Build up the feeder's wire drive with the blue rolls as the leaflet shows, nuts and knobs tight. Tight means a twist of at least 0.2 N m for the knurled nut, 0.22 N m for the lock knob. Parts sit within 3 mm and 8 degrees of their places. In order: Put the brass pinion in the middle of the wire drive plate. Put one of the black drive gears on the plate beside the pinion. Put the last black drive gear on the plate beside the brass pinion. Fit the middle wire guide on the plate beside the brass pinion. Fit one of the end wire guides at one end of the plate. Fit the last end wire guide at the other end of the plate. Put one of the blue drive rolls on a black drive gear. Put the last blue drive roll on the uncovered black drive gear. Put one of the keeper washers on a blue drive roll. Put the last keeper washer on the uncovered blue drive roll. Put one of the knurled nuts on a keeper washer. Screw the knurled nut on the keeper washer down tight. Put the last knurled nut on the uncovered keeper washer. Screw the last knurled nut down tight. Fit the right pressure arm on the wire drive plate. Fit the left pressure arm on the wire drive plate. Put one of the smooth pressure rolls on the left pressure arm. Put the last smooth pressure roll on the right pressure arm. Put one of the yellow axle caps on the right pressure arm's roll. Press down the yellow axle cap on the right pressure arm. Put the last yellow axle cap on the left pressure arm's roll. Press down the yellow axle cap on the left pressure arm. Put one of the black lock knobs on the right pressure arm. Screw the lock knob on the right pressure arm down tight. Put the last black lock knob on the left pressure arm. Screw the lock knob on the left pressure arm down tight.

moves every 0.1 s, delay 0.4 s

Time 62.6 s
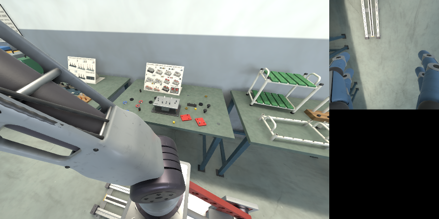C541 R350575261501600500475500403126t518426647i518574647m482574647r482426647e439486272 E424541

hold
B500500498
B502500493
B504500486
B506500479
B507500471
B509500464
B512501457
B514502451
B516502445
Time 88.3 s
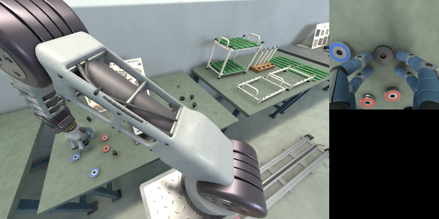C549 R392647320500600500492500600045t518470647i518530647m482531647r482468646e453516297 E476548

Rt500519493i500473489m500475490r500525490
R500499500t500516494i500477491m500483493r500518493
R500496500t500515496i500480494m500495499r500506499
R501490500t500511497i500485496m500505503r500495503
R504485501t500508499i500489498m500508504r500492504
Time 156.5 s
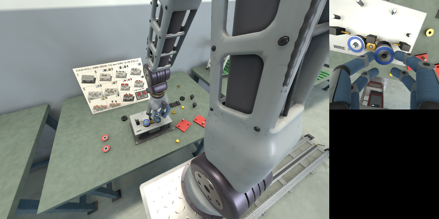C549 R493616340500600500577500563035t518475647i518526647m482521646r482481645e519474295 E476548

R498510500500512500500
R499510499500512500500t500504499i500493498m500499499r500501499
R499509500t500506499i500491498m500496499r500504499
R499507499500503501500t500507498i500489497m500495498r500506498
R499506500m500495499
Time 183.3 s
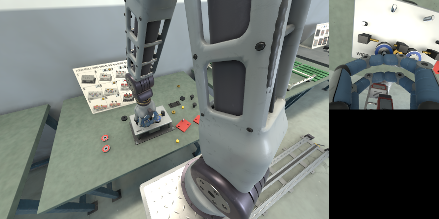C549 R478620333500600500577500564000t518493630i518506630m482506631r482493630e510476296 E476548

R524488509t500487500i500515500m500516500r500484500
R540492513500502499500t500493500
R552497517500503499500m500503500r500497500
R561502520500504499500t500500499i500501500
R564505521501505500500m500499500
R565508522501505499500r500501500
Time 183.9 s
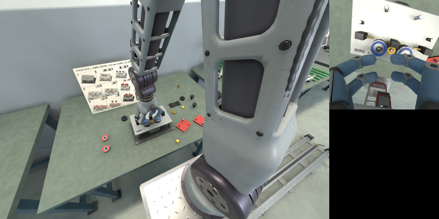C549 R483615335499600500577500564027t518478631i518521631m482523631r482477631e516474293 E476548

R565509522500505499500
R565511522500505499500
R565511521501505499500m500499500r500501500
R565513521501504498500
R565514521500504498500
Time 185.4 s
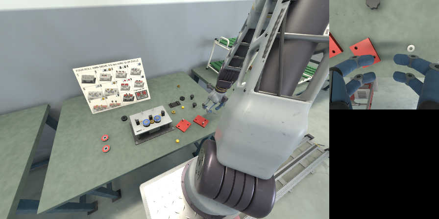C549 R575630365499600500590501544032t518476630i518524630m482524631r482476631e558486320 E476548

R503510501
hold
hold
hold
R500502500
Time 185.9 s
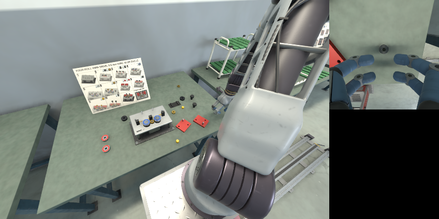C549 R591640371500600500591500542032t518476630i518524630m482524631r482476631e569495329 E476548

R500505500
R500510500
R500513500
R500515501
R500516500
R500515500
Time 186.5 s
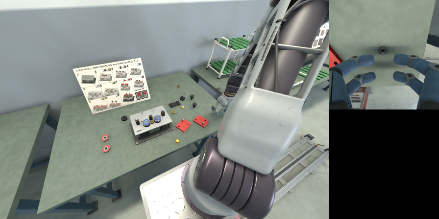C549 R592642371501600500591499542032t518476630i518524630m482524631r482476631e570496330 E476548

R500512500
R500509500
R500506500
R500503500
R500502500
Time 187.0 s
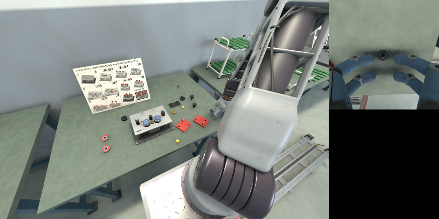C549 R592648371500600500591500542032t518476630i518524630m482524631r482476631e572501334 E476548

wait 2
R500501500t500501500i500499500m500498500r500501500
Rt500504500i500495500m500495500r500505500
hold
Rt500504500i500495500m500495500
Ri500495500m500495500r500504500
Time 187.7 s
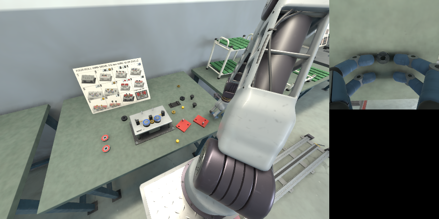C549 R592651371501600500591499542032t518476630i518524630m482524630r482476630e573503336 E476548

R500500500t500502500i500495500m500495500r500504500
Rt500502501i500495501m500495501r500504501
Rt500503500i500495500m500495500r500504500
Rt500499500i500501500m500495500r500504500
Rm500495500r500505500
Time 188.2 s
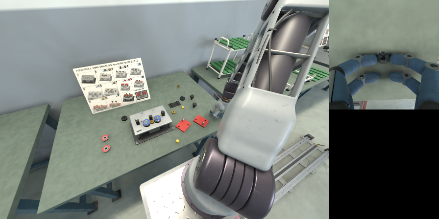C549 R592651371501600500591500542020t518481630i518517630m482517630r482482630e573503336 E476548

R499499500m500495500r500504500
R500496500t500499500m500495500r500505500
R500493500m500495500r500505500
R500490500r500505500
R498486499t500503500i500499500m500499500r500502500
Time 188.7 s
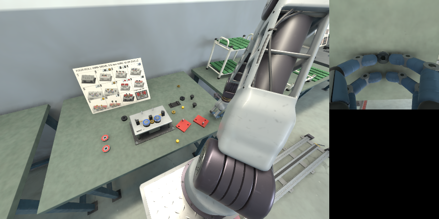C549 R592651371501600500591499541019t518481630i518516631m482510631r482488630e573503336 E476548

R492483497t500505499i500496498m500496497r500503498
R481480494t500504500i500499500m500498499r500502500
R467478490500498500500t500505500i500496500r500503499
R454476485500497501500t500506501i500496501r500503500
R445476482500496501500t500506500i500495500
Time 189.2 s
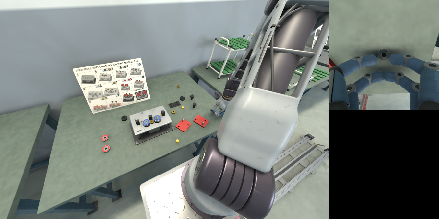C549 R591647371501600500591499542018t518482630i518516631m482506631r482492631e571500333 E476548

R441476481500496500500t500505500i500495500
R439478480500495500500t500505500i500495500r500503499
R438479479500495501500t500504500i500495500
R437481480499495501500t500499500i500499500
R437482480499496501500t500502498i500496497m500494496r500507496
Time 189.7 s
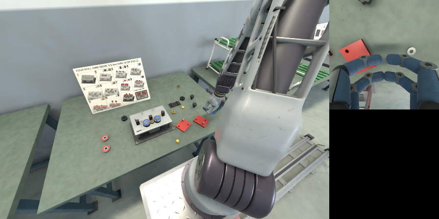C549 R571635364500600501589499545004t518490630i518511631m482506632r482493632e559489325 E476548

R437483479499495501500t500502499i500497498m500494497r500506497
R437483479500495501500t500503498i500495497m500492496r500508496
R436485480500495501500t500501500i500498499m500495498r500505498
R435486479500496501500t500501499
R435487479499496501500i500498499m500496497r500504497
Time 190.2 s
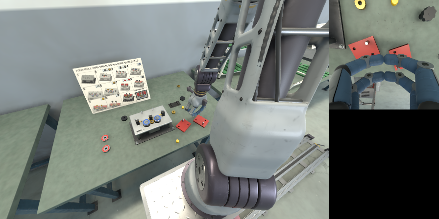C549 R540625354501600500585499552000t518493630i518507630m482506631r482494631e539479312 E476548

R435488479499495501500
R436490480499495502500
R436493480500496502500
R443498482m500496498r500503498
R453503484499498501500m500497498
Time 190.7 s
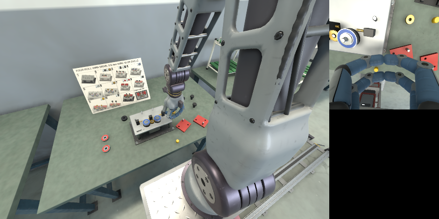C549 R509618343501600501581498559000t518494630i518507630m482506631r482494631e526474299 E476548

R467508490
R482512495
R493512499
Rr500503498
hold
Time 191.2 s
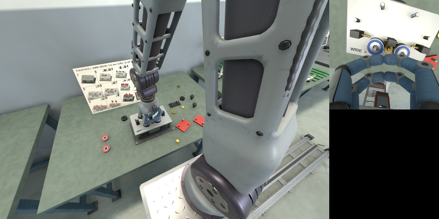C549 R482616334501600501577499564000t518494630i518507630m482506631r482494631e515474293 E476548

Rm500497498
hold
R500499500m500498498r500502498
R500493500t500497500i500503500m500503499r500497499
R502487501t500489500i500511500m500513500r500487500
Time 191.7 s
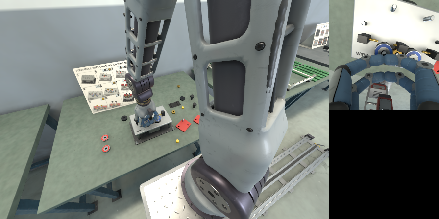C549 R479620334500600500577500564000t518494630i518507630m482506631r482494631e510476296 E476548

R512485504t500484501i500516501m500519501r500481501
R525488508500501500500t500486501i500514501
R540493513500502500500m500509500
R552497518500503500500
R560501521500504499500r500499500
R564504521500505499500
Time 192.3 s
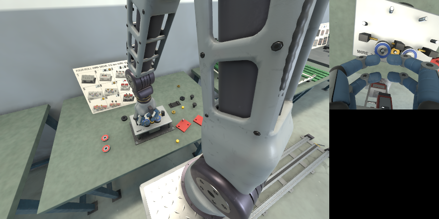C549 R479617334500600500577500564010t518486630i518512630m482513630r482487630e513474294 E476548

R565508521500505499500t500501500m500499500r500501500
R565509521501505499500
R565511521501504499500
R565511522501504498500m500499500r500501500
R565513522500505498500
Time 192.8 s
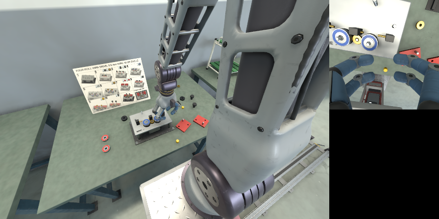C549 R505615343499600500581501559032t518475631i518524631m482526631r482474631e525473294 E476548

R564514521500505499500
R564515521500505499500
R564516521500505499500
R563517521500505498500
R563519521500504499500
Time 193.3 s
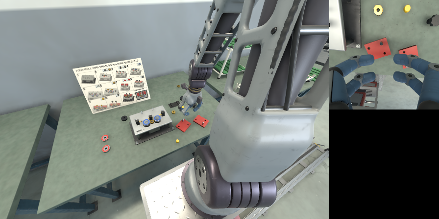C549 R537620353499600500585500553031t518476631i518524631m482524631r482476631e537476305 E476548

R561520521501504499500
R559522520501504499500
R549522516
R538522513500501499500
R523519508
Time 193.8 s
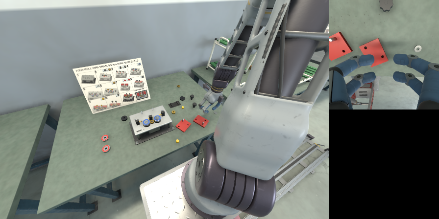C549 R569628363499600500589501545031t518476631i518524631m482524631r482476631e554483318 E476548

R511516504
R503510501
hold
hold
hold
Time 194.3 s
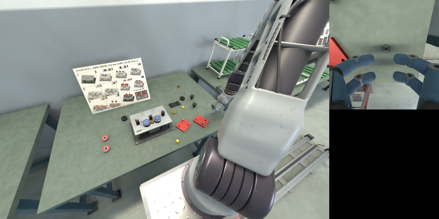C549 R590637370499600500591501542031t518476631i518524631m482524631r482476631e568494328 E476548

R500502500
R500505500
R500510500
R500513500
R500515500
R500515500
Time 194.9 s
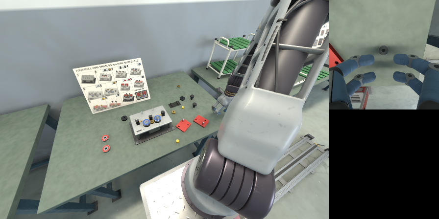C549 R591641371500600500591500542031t518476631i518524631m482524631r482476631e570496329 E476548

R500514500
R500512501
R500509500
R500506500
R500504500
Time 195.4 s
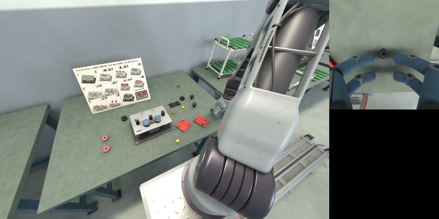C549 R591646371500600500591500542031t518476631i518524631m482524631r482476631e572500333 E476548

hold
hold
Rt500501500i500498500m500498500r500502500
Rt500504500i500495500m500495500r500505500
Ri500495500
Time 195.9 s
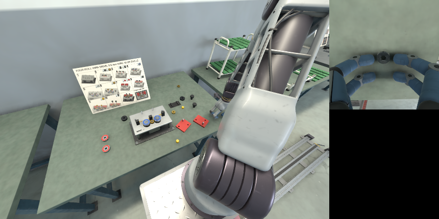C549 R591651371500600500591500542031t518476631i518524631m482524631r482476630e573503335 E476548

Rt500504500i500495500m500495500r500505500
Ri500495500m500495500r500505500
Rt500502500i500495500m500495500
Rt500503500i500495500m500495500r500504500
Rt500498500i500500499m500495500r500504500
Rm500495501r500504501
Rm500495501r500504501
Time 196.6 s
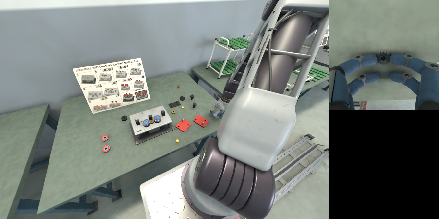C549 R591651371500600500591500542020t518481631i518517631m482518630r482482630e573503336 E476548

Rm500495500r500504500
Ri500501501m500495500r500505500
Rm500495500r500505500
Rr500505500
Rt500504499i500498499m500499499r500501499
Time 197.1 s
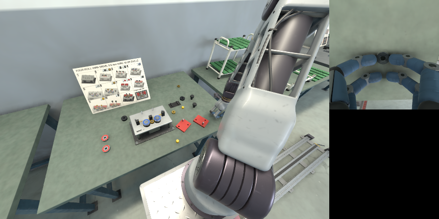C549 R591651371500600500591500542020t518480630i518516630m482511631r482488630e573503335 E476548

Rt500507498i500494497m500495497r500504497
Rr500505497
Ri500494498
hold
hold
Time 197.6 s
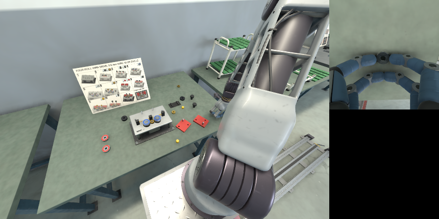C549 R591651371500600500591500542021t518480630i518517631m482506631r482493631e573503336 E476548

R500500500
R500498500
R500495500
R500493500
R500491500
R500490500
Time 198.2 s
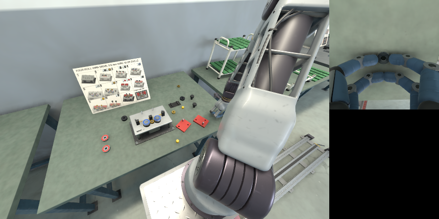C549 R591651371500600501591500542017t518483630i518516630m482505630r482493630e573503335 E476548

R500489500
R500491500
R500494500
hold
hold
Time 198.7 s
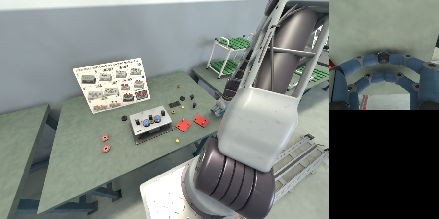C549 R591648371500600501591500542017t518483630i518516631m482505630r482493630e572500333 E476548

hold
R493497498
R485493495
R471488490500499500500
R460484487500498500500
R447479483500497500500
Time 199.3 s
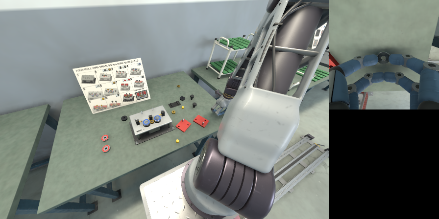C549 R591645371500600500591500542017t518483630i518516631m482505630r482493630e571499332 E476548

R440477481500496500500
R436477479500495500500
R435478479500495501500
R435478478499495501500
R434478479499495501500
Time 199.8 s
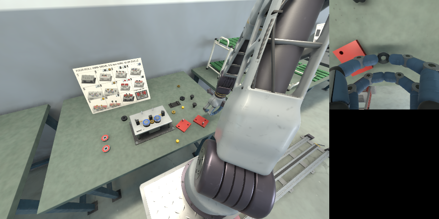C549 R573638365500600501590499544017t518483630i518516631m482505630r482493630e560491327 E476548

R434480479500495501500
R434481479500495501500
R434482478499495501500
R433482478499495501500
R432484478500495501500
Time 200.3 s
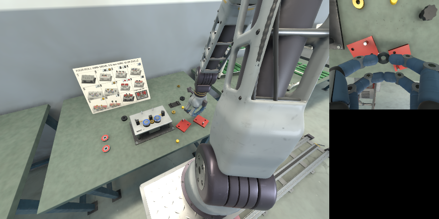C549 R540626354501600501585499552017t518483630i518516631m482505630r482493630e540480314 E476548

R432486478500495501500
R433489478499495501500
R435492479499496502500
R443498482499497502500
R454505485
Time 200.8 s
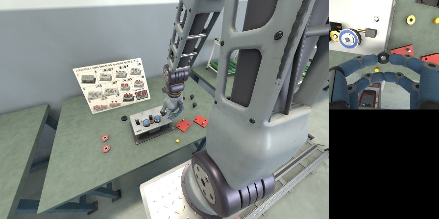C549 R508618343501600501580498559017t518483630i518516631m482505630r482493630e525474299 E476548

R471511492
R486514496
R496510500
hold
hold
